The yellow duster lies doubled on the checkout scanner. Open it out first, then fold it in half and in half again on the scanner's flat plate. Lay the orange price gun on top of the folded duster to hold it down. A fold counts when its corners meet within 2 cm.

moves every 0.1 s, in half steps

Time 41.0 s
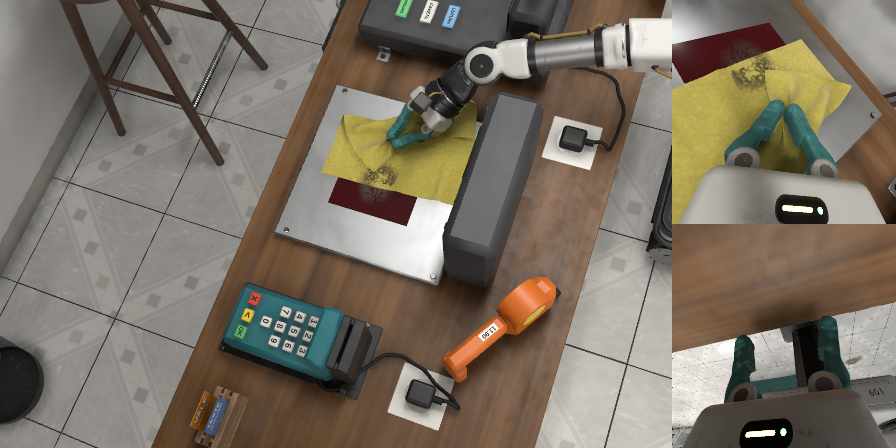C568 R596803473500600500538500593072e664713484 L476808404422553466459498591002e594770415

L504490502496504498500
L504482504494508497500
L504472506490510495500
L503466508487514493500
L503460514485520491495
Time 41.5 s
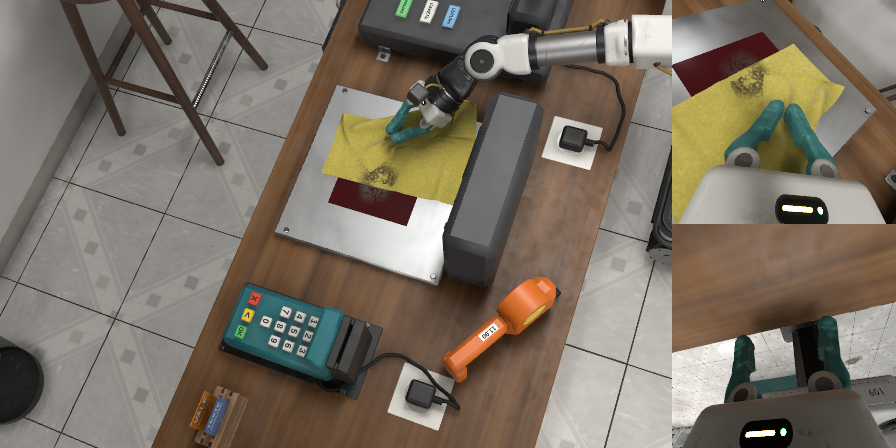C568 R596803473500600500538500593072e664713484 L476803405422554468466506594002e594767414

L502454520485526489500
L502454528487530489500
L503458532491532491500
L503464538493534493500
L504468542496534494500
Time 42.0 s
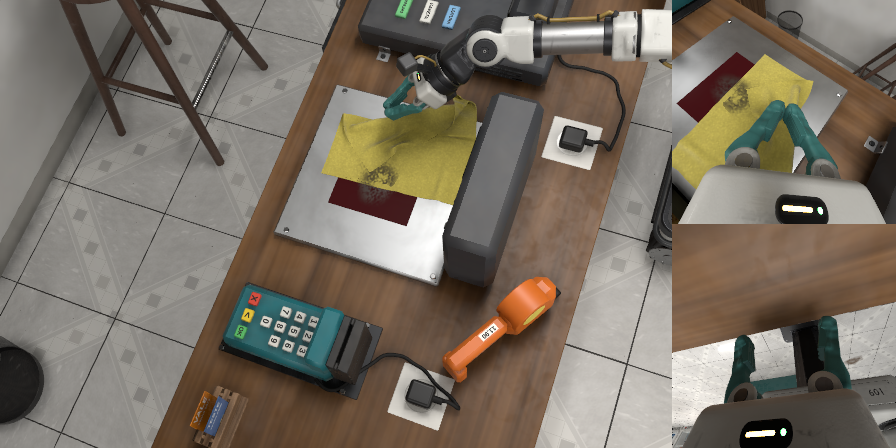C568 R596803473500600500538500593072e664713484 L475793412420558483491518598000e595761412

L504476546497536494500
L504484548498536496500
L506492548498536500500
L506498546498536502500
L505500540500530502500
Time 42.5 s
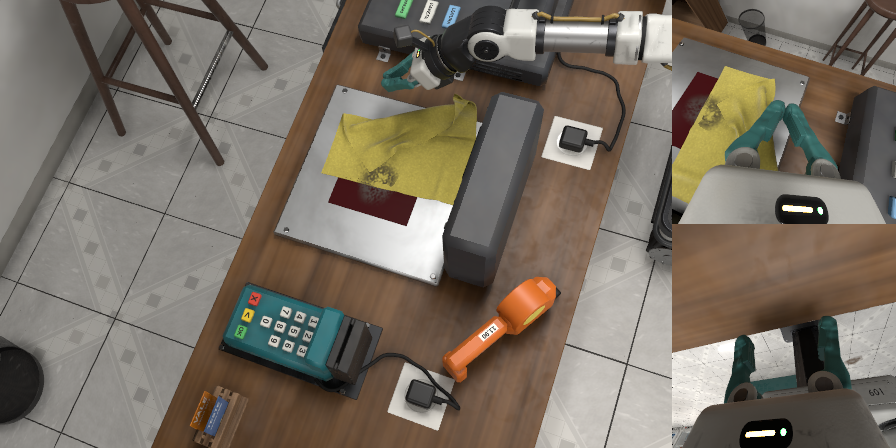C568 R596803473500600500538500593072e664713484 L475790424420559506522521595000e595760410

L504502528500522500500
L505500516
hold
hold
hold
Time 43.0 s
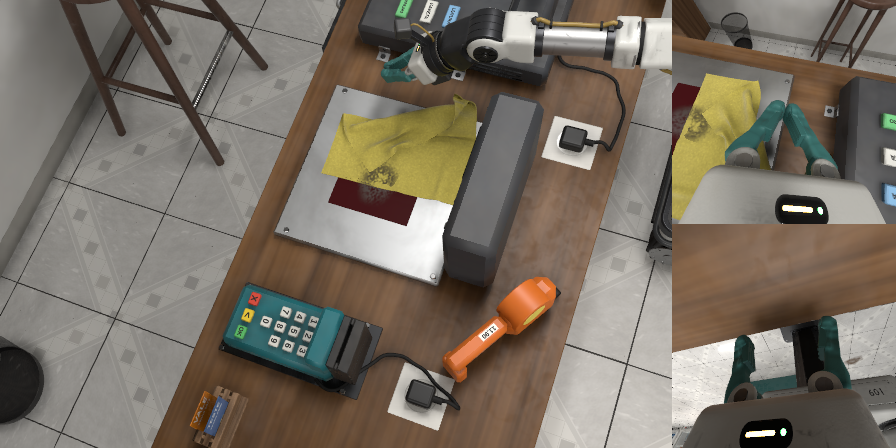C568 R596803473500600500538500593072e664713484 L475790427421559513531521593000e595762411

L503504490502492502540
L504510480506482501540
L504514472508474501540
L503514466510468501540e501494508
L503518464510466501540e499500514
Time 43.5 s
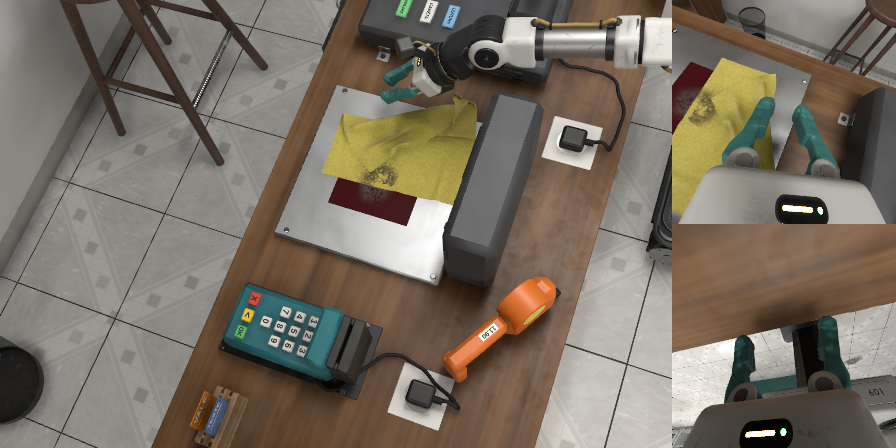C568 R596803473500600500538500593072e664713484 L475794421419558502512514598034e595759409

L503516462510466501521e499506516
L505518461510466501500e495514514
L505520461510464503500
L503524464509466507500
L503528464509468511500
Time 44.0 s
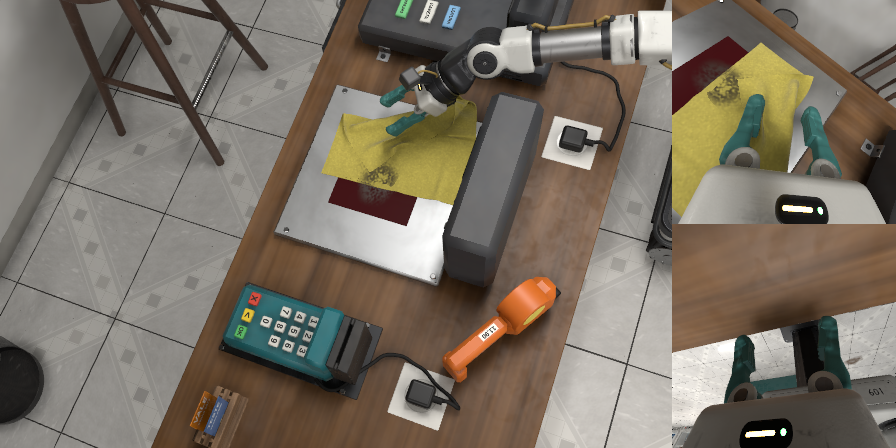C568 R596803473500600500538500593072e664713484 L475800411419556483483505598042e595762412

L505530469509474511500
L504526478507480509500
L505522490503488506500
L504518498
L504510500
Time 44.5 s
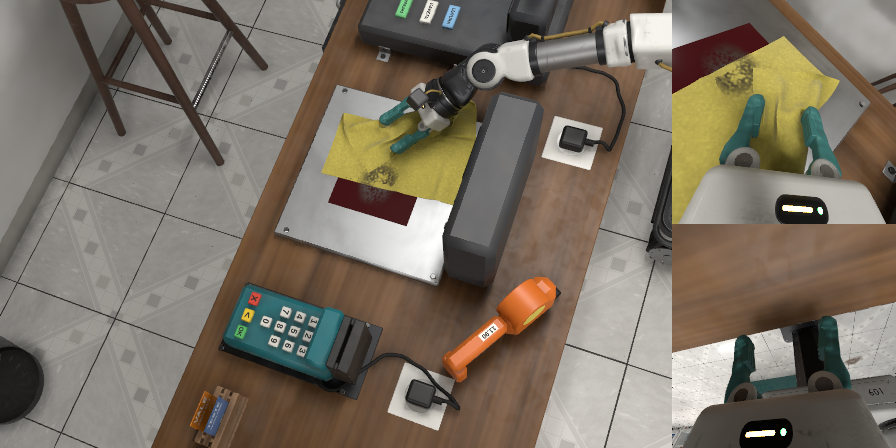C568 R596803473500600500538500593072e664713484 L475807407419553475471500596042e594765414

L504504500
hold
L506500501
hold
hold
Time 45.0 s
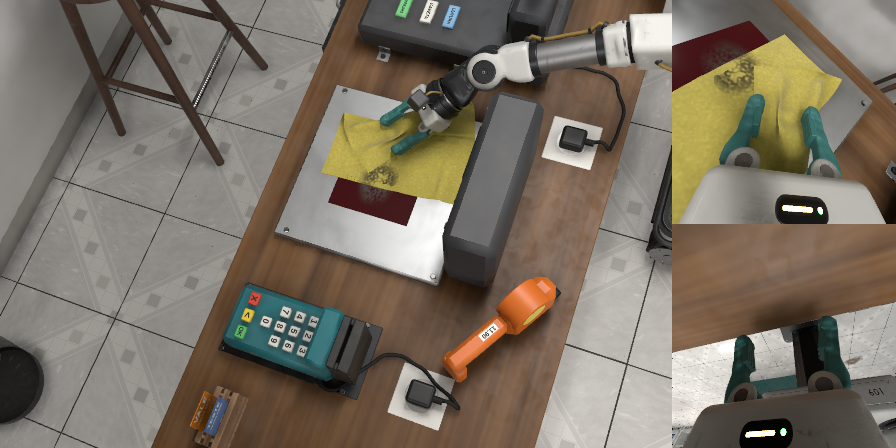C568 R596803473500600500538500593072e664713484 L475808407419552475471500596042e594766414

hold
L504500500
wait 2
L504502502500500500490
L504502502500500500490
L504502502498500500490
hold
L504502502500500498490
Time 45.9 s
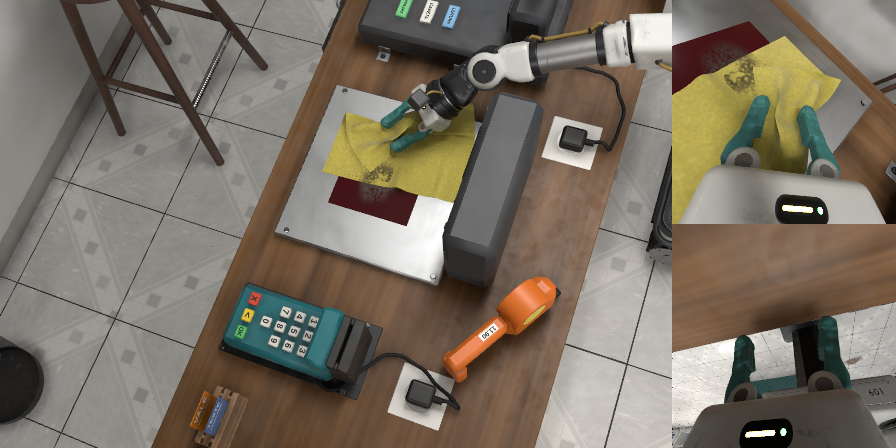C568 R596803473500600500538500593072e664713484 L475808407418552475471500596028e594766414

L504502500500500498490
L504502500500500500490
hold
hold
L504500500
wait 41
L504500502
hold
hold
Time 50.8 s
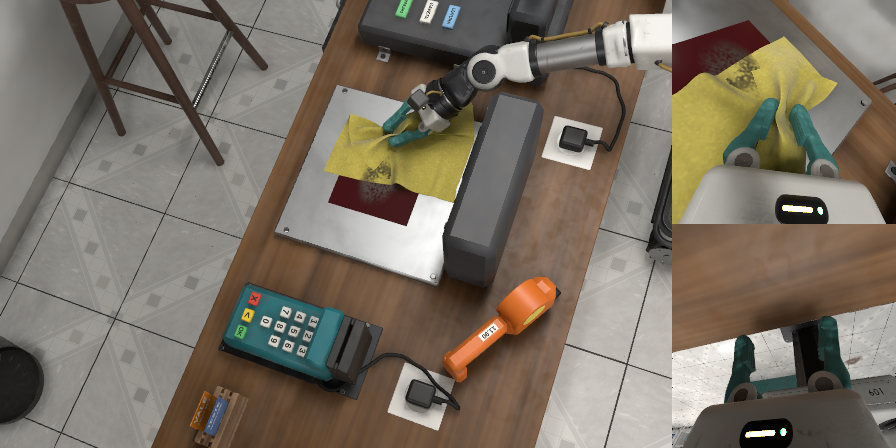C568 R596803473500600500538500593072e664713484 L475808407418552475471499596013e594766414

L504498502
L504494502
hold
hold
hold
L504494500
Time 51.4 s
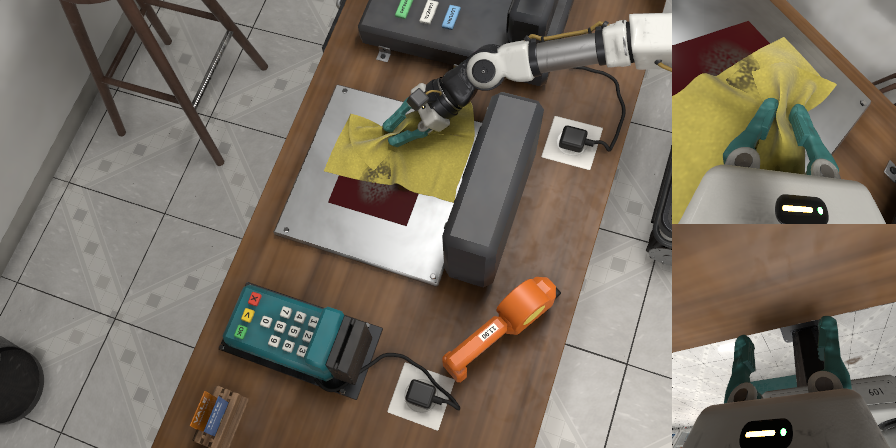C568 R596803473500600500538500593072e664713484 L475807407418552475471500596013e594766414

L504492500
hold
hold
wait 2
L504492502
L504490502
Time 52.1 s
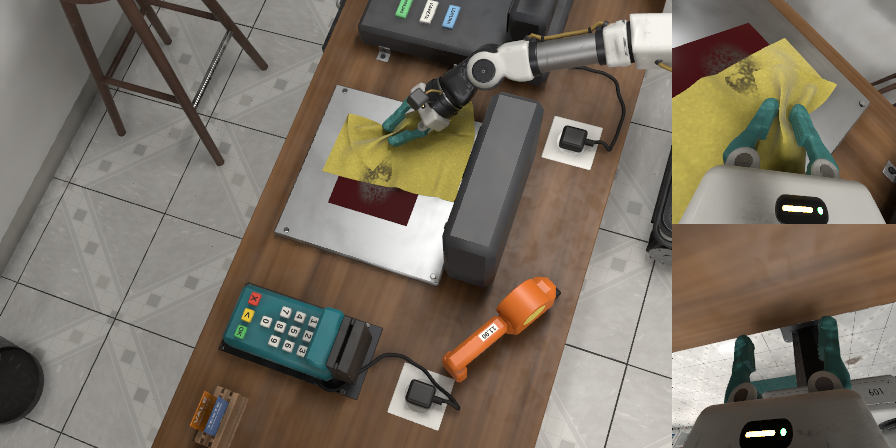C568 R596803473500600500538500593072e664713484 L475807407418552475471500596013e594765414

hold
hold
hold
hold
L506496499500500500537
L506494497
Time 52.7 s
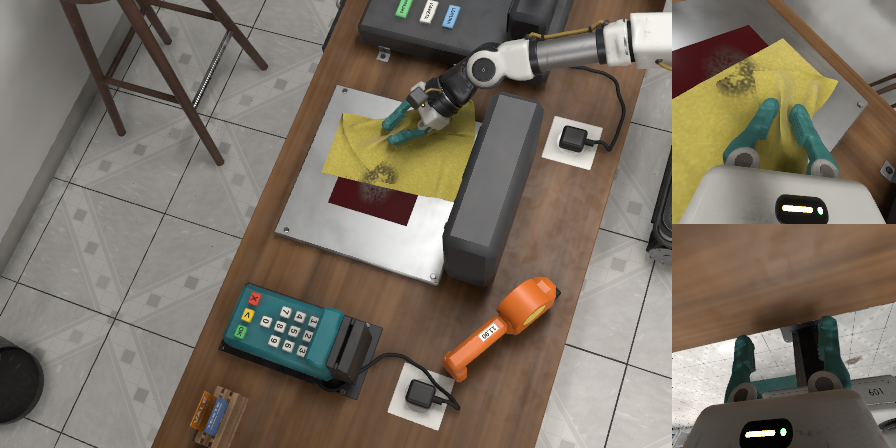C568 R596803473500600500538500593072e664713484 L475806407418552475471499596013e595765414

L506494496
L506496496
L506500496
L506502496
L506504497
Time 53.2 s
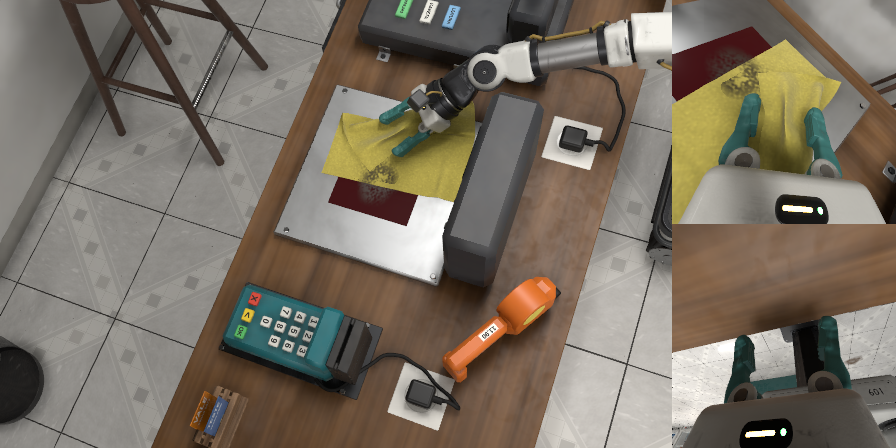C568 R596803473500600500538500593072e664713484 L475806406418552475471499596050e595764414

L506504499
L506506499
L504506502
L504504502
hold
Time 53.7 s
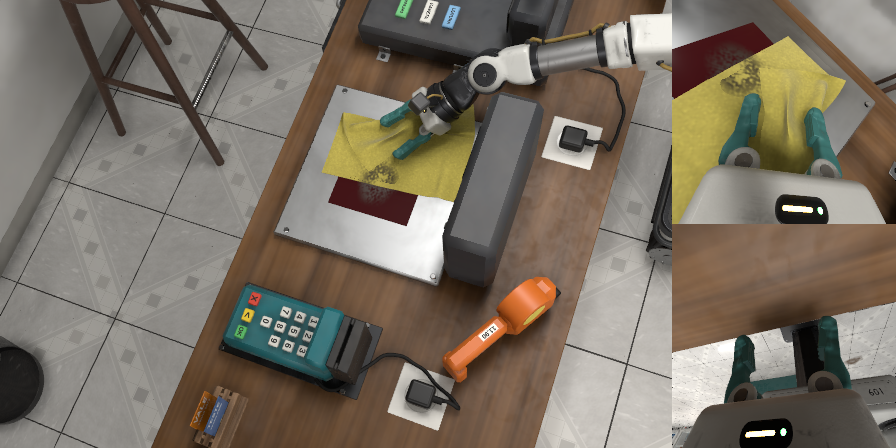C568 R596803473500600500538500593072e664713484 L475808405418552475471499596050e595764414

hold
hold
L499500516500502500466
L496502528500504500500
L498502524
hold
